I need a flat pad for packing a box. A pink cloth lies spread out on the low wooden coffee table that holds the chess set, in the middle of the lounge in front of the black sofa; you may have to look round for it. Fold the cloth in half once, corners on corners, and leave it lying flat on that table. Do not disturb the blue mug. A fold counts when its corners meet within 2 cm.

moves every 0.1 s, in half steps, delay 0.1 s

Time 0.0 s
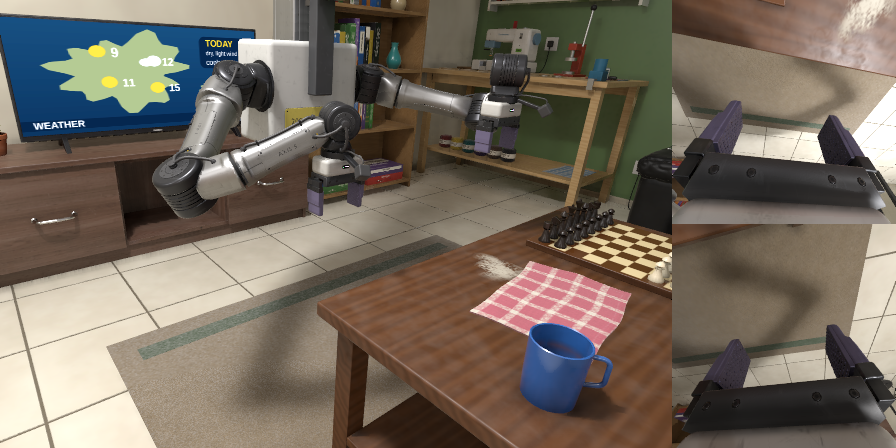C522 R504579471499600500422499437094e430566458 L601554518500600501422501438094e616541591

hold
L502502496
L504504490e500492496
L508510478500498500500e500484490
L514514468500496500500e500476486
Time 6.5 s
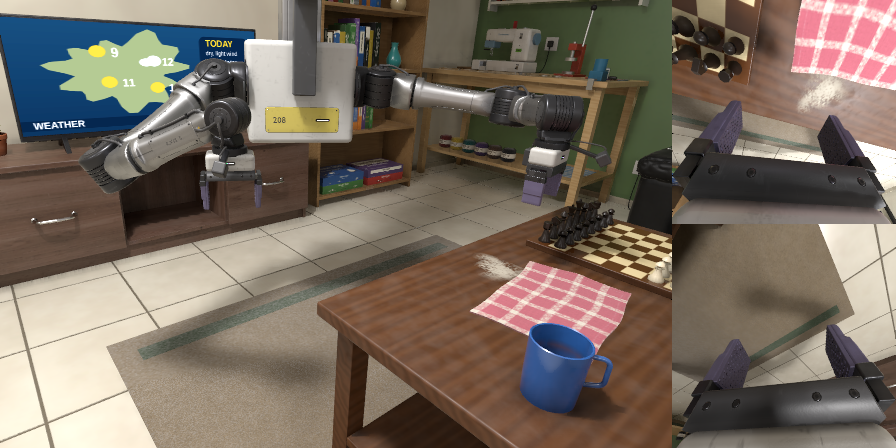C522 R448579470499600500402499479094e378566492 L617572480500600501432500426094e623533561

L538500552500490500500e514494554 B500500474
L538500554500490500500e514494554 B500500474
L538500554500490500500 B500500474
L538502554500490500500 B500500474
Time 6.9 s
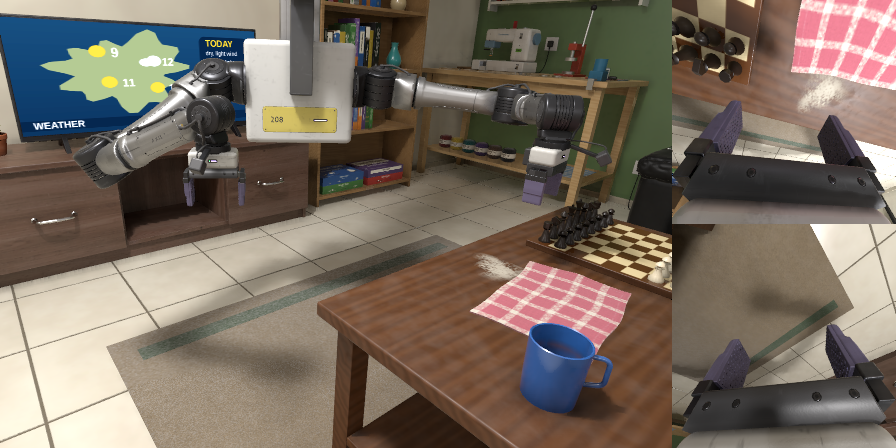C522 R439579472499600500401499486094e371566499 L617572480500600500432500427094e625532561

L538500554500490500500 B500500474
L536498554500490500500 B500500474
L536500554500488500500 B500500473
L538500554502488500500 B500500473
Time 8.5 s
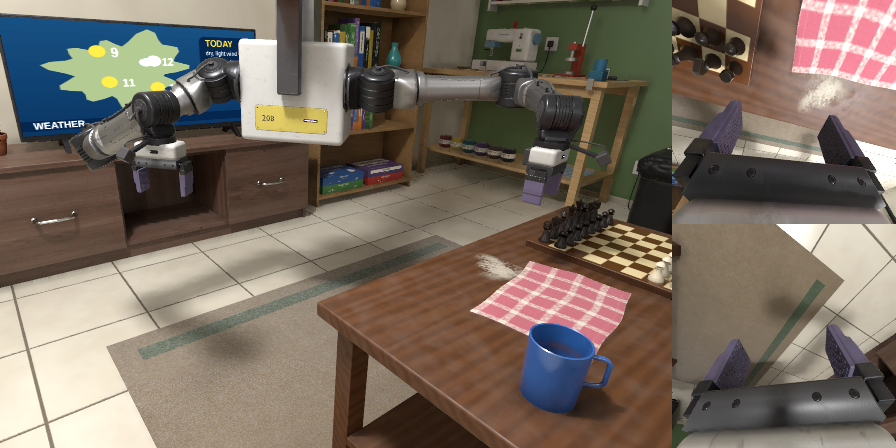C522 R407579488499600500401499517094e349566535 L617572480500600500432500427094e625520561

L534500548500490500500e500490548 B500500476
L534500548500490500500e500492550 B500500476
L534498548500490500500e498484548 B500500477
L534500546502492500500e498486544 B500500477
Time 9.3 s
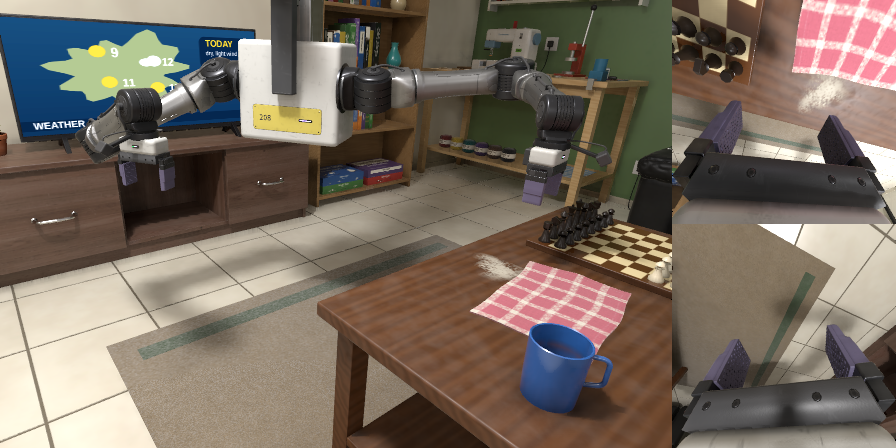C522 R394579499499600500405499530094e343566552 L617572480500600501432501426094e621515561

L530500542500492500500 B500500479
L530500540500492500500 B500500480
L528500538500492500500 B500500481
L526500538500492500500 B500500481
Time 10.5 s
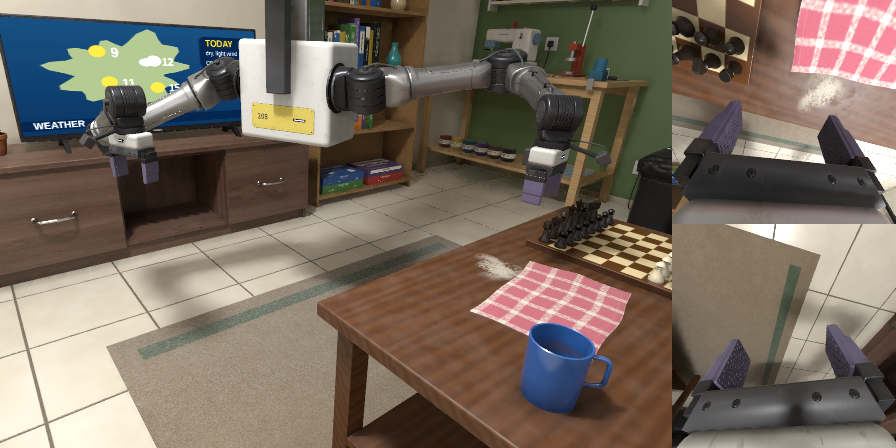C522 R380579513499600501411499545094e339566574 L617572480500600501432500427094e615510560

L518500526500494500500 B500500487
L518500524500494500500 B500500487
L516500524500496500500 B500500488
L516500522500496500500 B500500489
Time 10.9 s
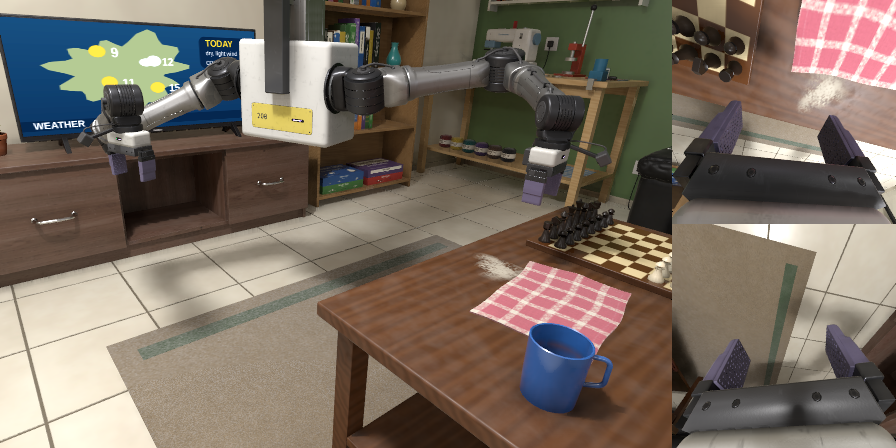C522 R378579517499600501412499548094e339566580 L617572480500600500432500427094e613509560

L514500520500496500500 B500500490
L514500518500496500500 B500500491
L514500518500496500500 B500500491
L512500516 B500500492
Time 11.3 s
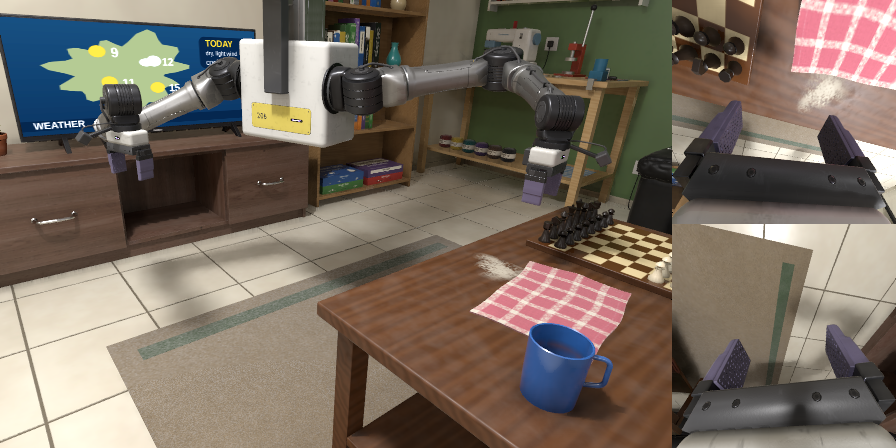C522 R376579519499600501414499551094e338566584 L617572480500600500432500427094e612508559

L510500514500498500500 B500500493
L510500512500496500500 B500500494
L508500510 B500500494
L506498508 B500500495
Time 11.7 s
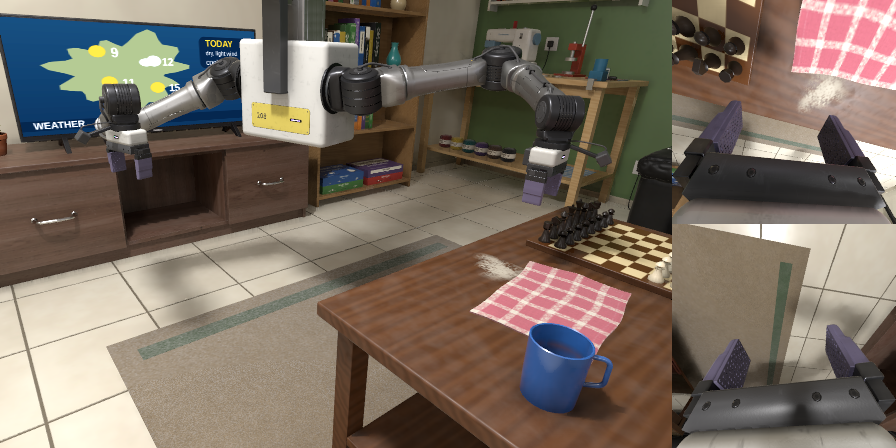C522 R374579521499600501415499552094e338566587 L617572480500600500432500426094e611508559

L504500508 B500500496
L504500506500498500500 B500500497
L504500504
B500500499
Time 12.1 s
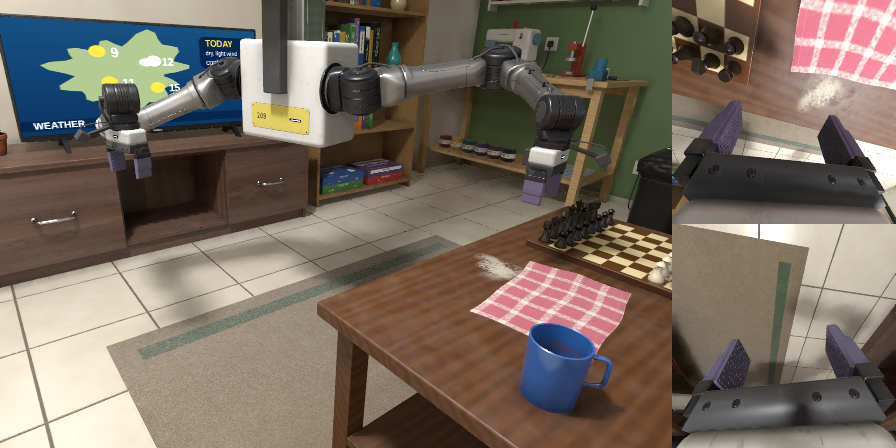C522 R374579523499600501415499553094e338566588 L617572480500600500432500427094e610508559

L502500502
hold
L500500502
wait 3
L502504496
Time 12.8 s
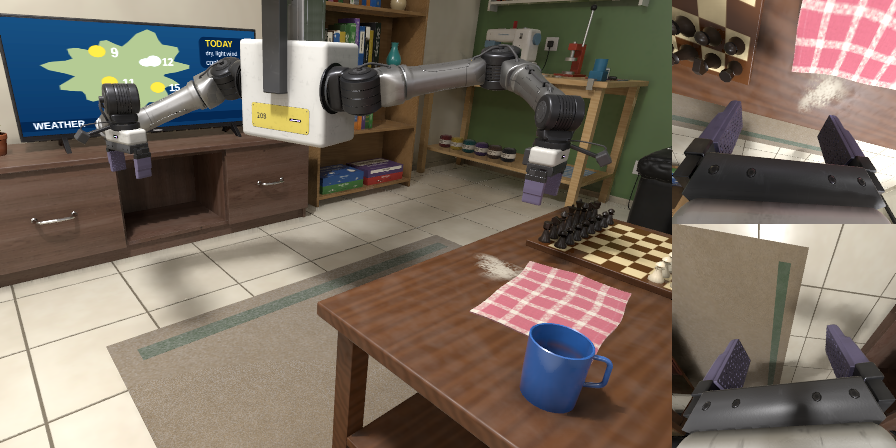C522 R374579523499600501415499553094e338566589 L617572480500600500432500427094e610508559

L506510492500500500494
L510516486
L512524480500500500487
L516530474
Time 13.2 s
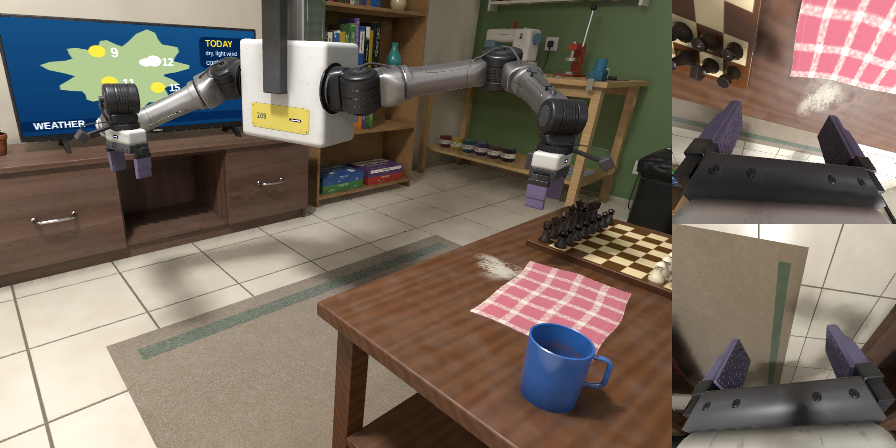C522 R374579523499600501415499553094e338566589 L618574478500600500432500426094e611508558

L520536470500500500483
L524540466
L526542462500498498492
L526544460
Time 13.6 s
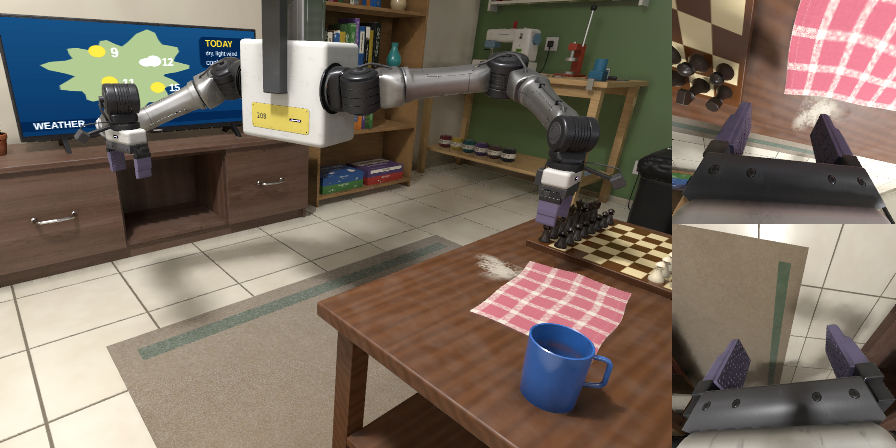C522 R374579523499600501415499553094e338566589 L623582471499600501432500426070e612512550

L526546460500500500492
L526544460500500500500
L526542462500500498493
L524542466
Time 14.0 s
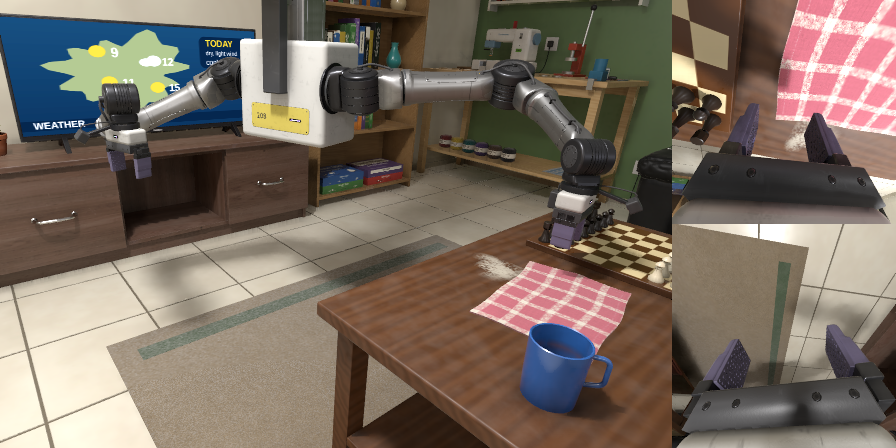C522 R374579523499600501415499553094e338566589 L628592463500600501433500426054e612517539

L522538468498498500496
L518532474
L516528478
L512520484
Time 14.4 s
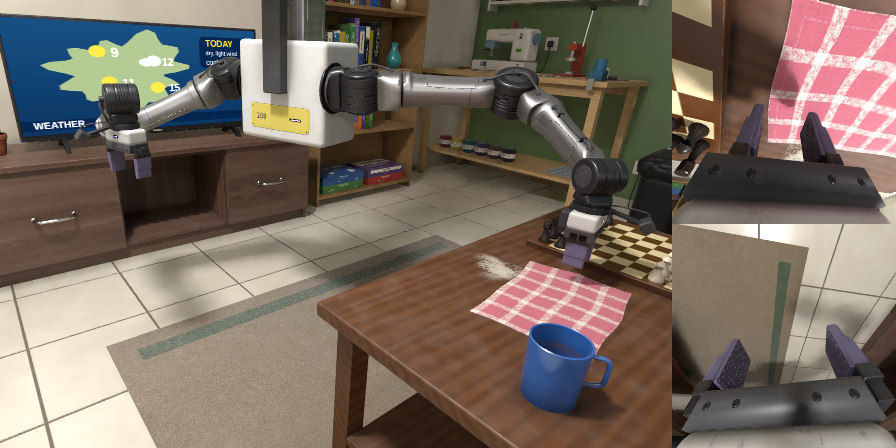C522 R374579523499600501415499553094e338566589 L632599456499600500433500425047e611521530

L506512490
L502506496
hold
hold
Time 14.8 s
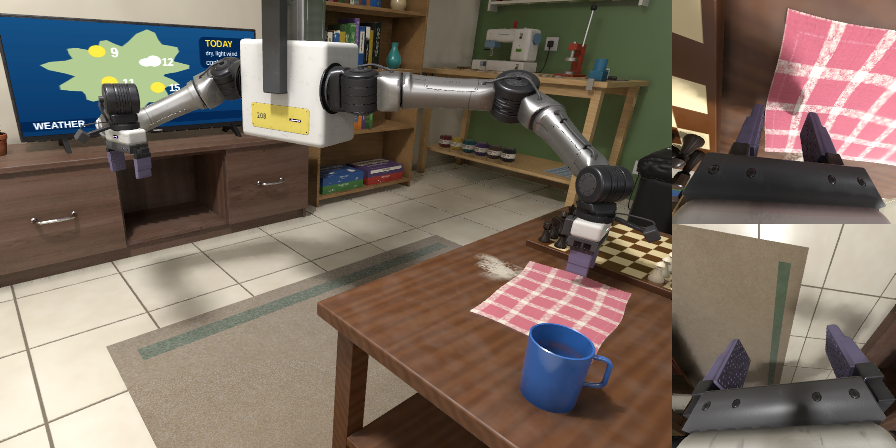C522 R374579523499600501415499553094e338566589 L633602455500600500433500425047e610523526

hold
L500502500500500500497
L500506500
L498510498
L496512498500502500500
L496512498
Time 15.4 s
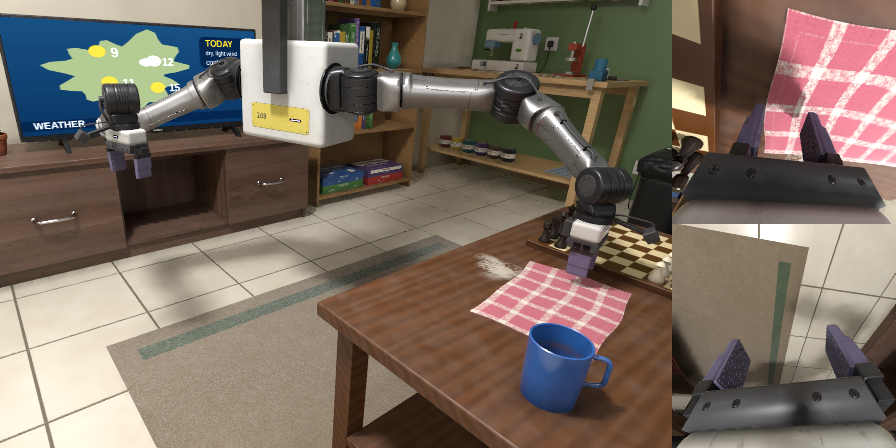C522 R374579523499600501415499553094e338566589 L633603454500600500433500425044e610523525

L498510500
L498510500
L500510500
L500510500e502512498
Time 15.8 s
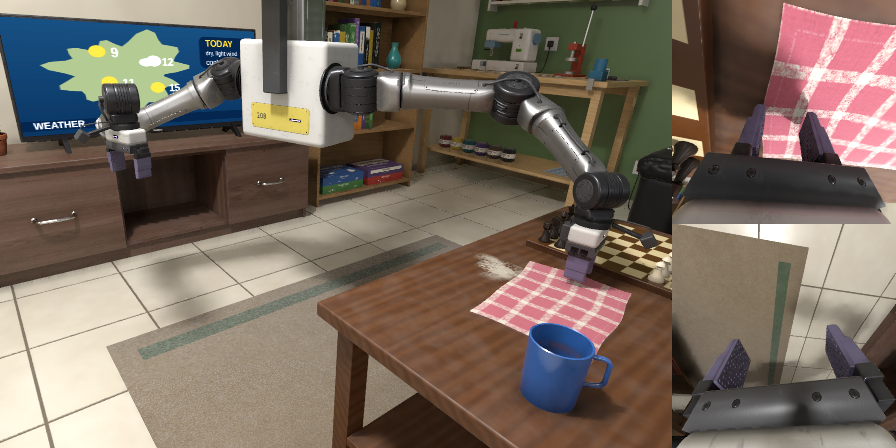C522 R374579523499600501415499553094e338566589 L633605454500600500433500426044e610524524

L500506500e500508500
L500504500
L500504500
L500504500
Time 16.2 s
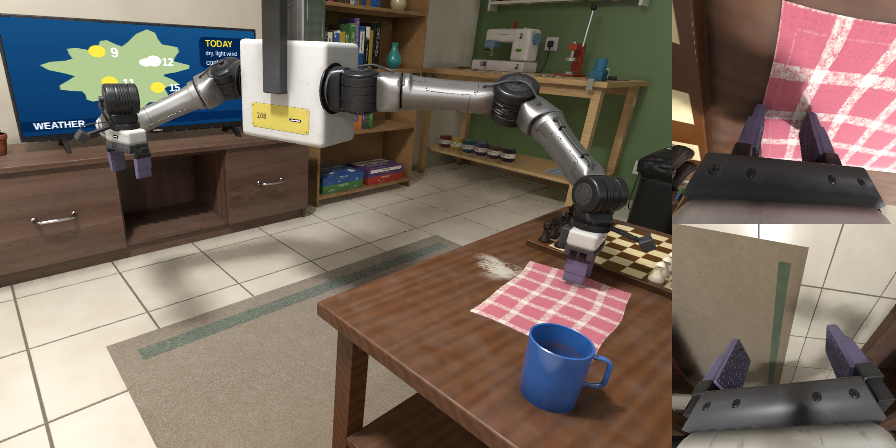C522 R374579523499600501415499553094e338566589 L633607454500600500433500426044e610525524

L500504500
L500504500
L500504500
L500504500500502500500
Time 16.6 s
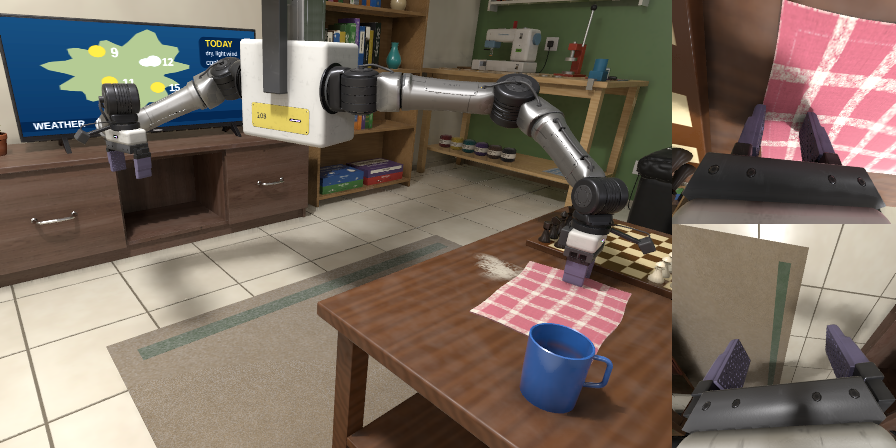C522 R374579523499600501415499553094e338566589 L633608454500600500433500426044e610525524

L500504500
L498504500
L498506500
L500500500500500500497
L500500500500500500496
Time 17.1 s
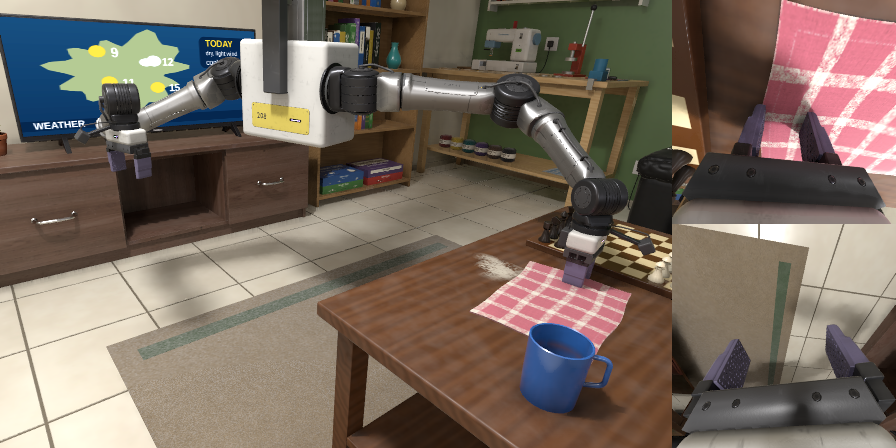C522 R374579523499600501415499553094e338566589 L633608454500600500432500427044e610525523

L498502500500500500508
L498500500
hold
hold
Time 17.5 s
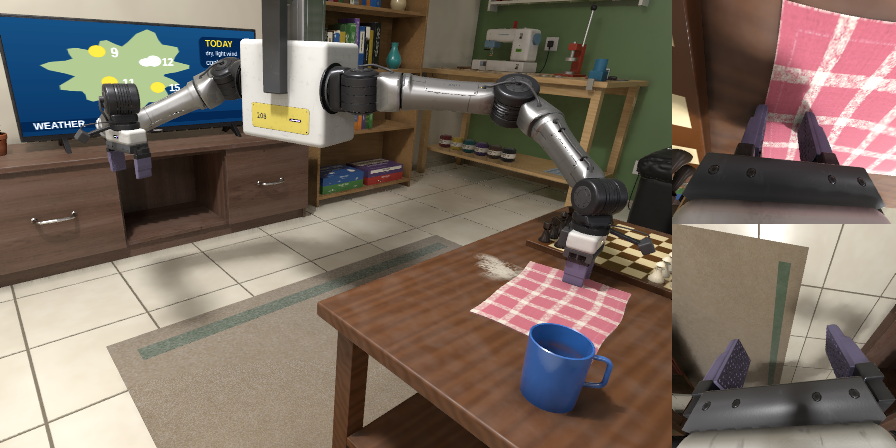C522 R374579523499600501415499553094e338566589 L633608454500600501432501426040e610525523

L500502500
L500504500
hold
hold
L500506500
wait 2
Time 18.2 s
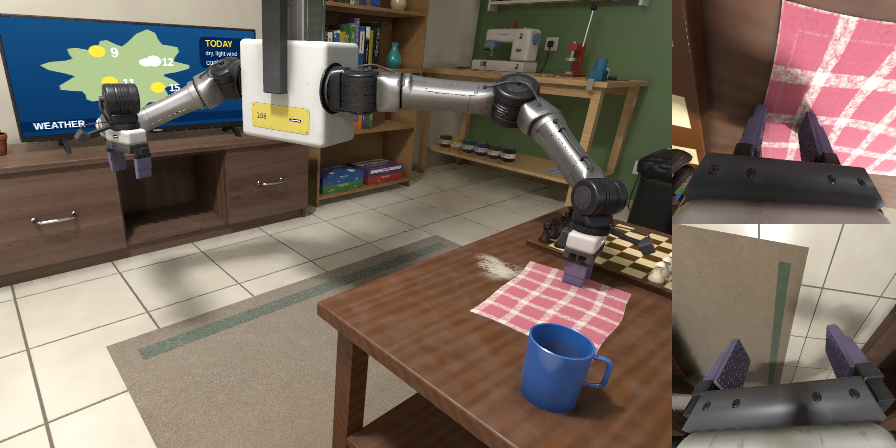C522 R374579523499600501415499553094e338566589 L633608454500600501432501426042e610525523

L498504502
L498504502500500500496
hold
hold
L498506502
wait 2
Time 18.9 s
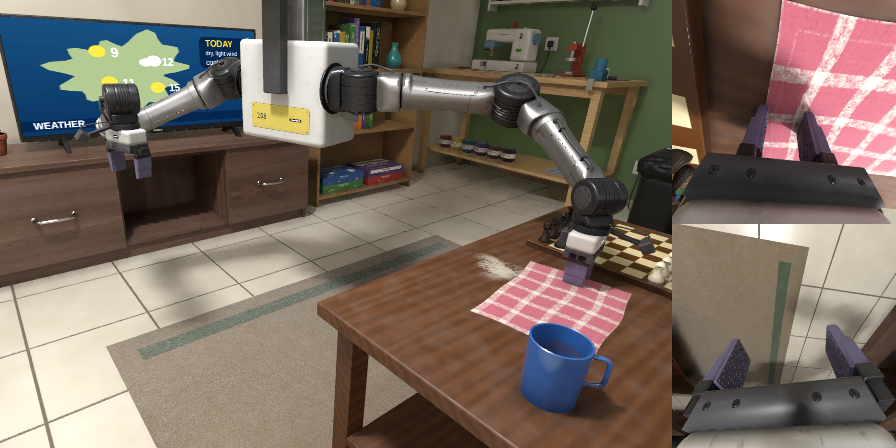C522 R374579522499600501415499553094e338566589 L633608454500600501432501426038e610525523

L498506500500500500496
hold
hold
L498504502
L498504502500500502495
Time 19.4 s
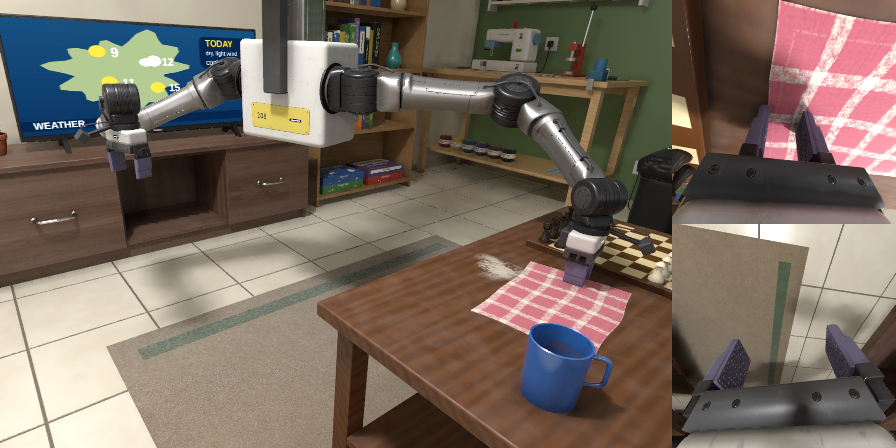C522 R374579523499600501415499553094e338566589 L633608454500600501432501426035e610525523

hold
L498506500
hold
L498506500500500500496
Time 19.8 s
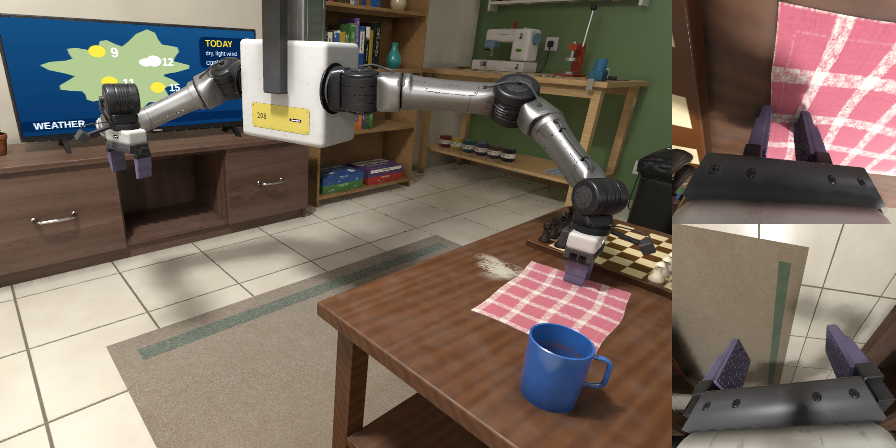C522 R374579523499600501415499553094e338566589 L633608454500600501432501426030e610525523

hold
L496504500
hold
L498506500500500500495
hold
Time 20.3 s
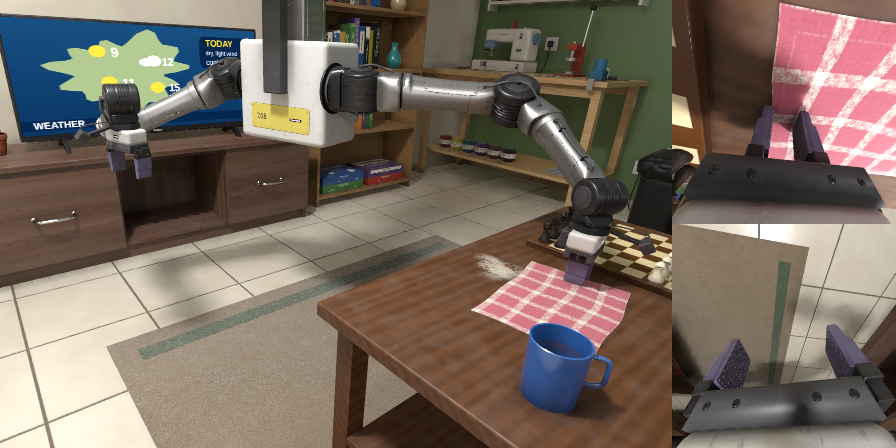C522 R374579523499600501415499553094e338566589 L633608454500600501433501426024e610525523

hold
hold
L496504500500500500495
hold
L498506500
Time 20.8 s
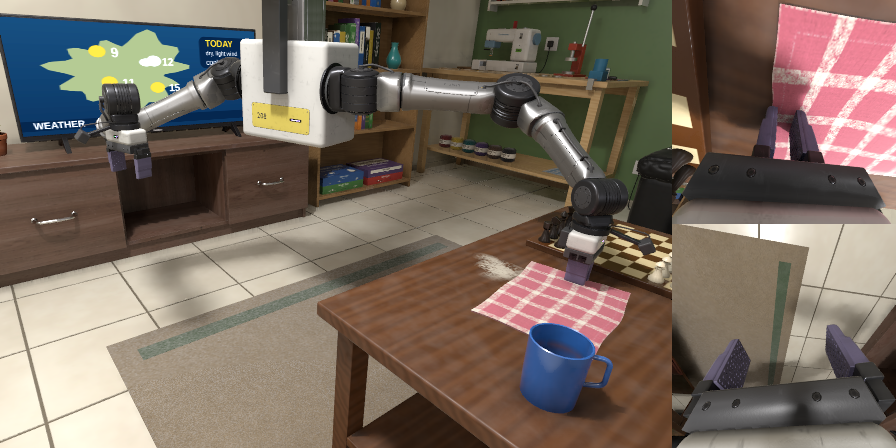C522 R374579523499600501415499553094e338566589 L633608454500600501433501426019e610525523

hold
L498506500500502500496
hold
L498504500
hold
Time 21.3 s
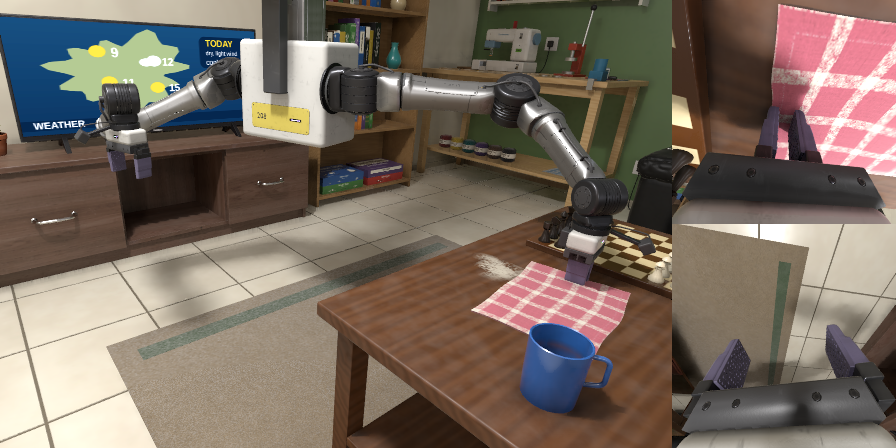C522 R374579523499600501415499553094e338566589 L633608454500600501432501427016e610525523

L498506500500500500495
hold
hold
hold
L498504500500500500497
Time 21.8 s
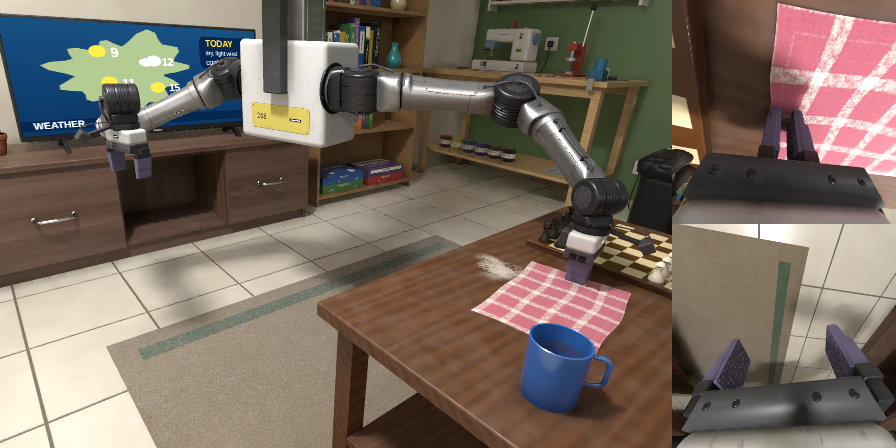C522 R374579523499600501415499553094e338566589 L633608454500600501432501427012e610525523

L498504500500500500505
hold
L498506500500500502514
L496506500500500502497
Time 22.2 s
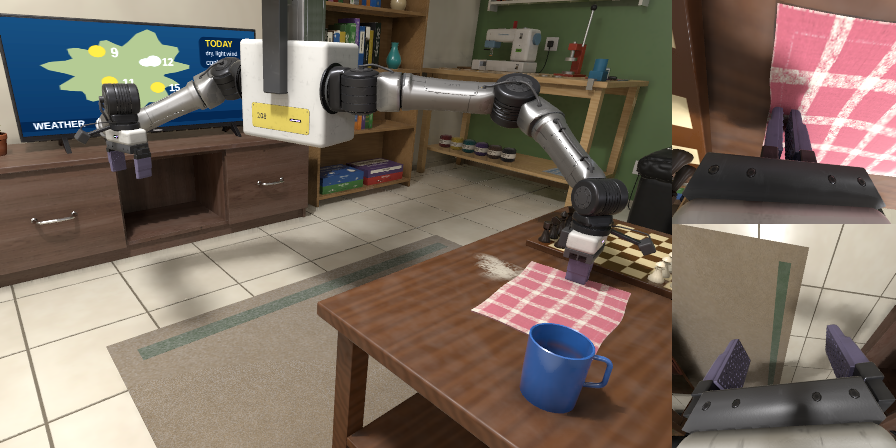C522 R374579523499600501415499553094e338566589 L633608454500600501432501427008e610525523

hold
hold
L498506502500500500493
hold
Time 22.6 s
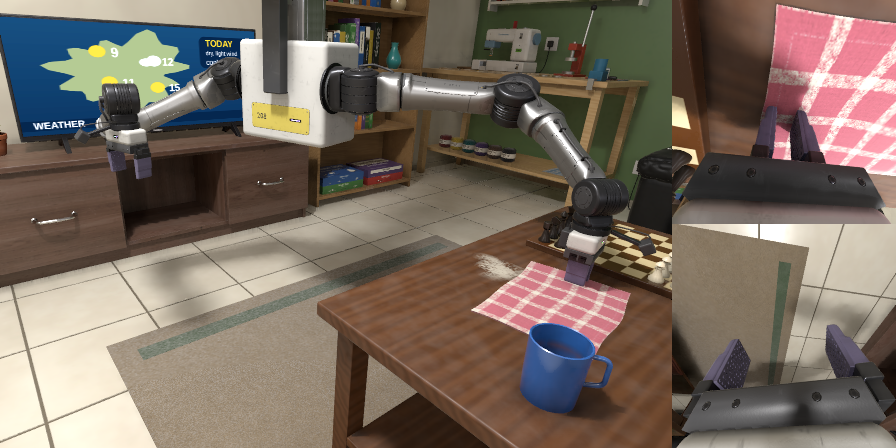C522 R374579522499600501415499553094e338566589 L633608454500600501432501427016e610525523

hold
hold
L496504502500500500504
L496506502500500500495
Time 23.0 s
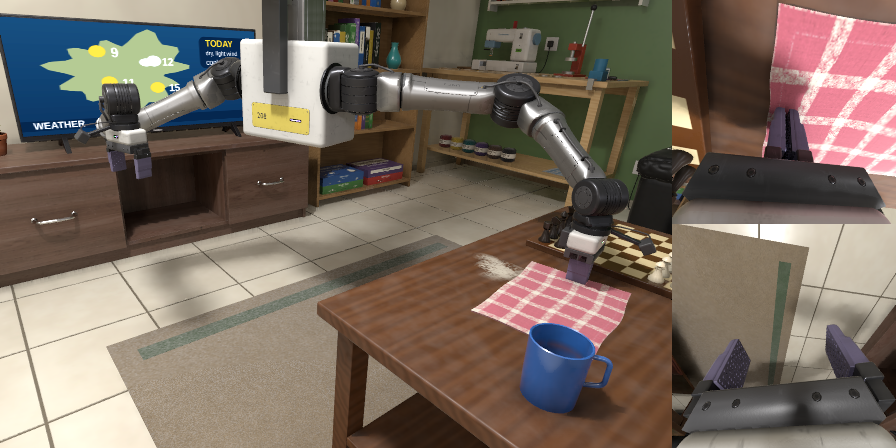C522 R374579522499600501415499553094e338566589 L633608454500600501432501426004e610525523

hold
hold
hold
hold
hold
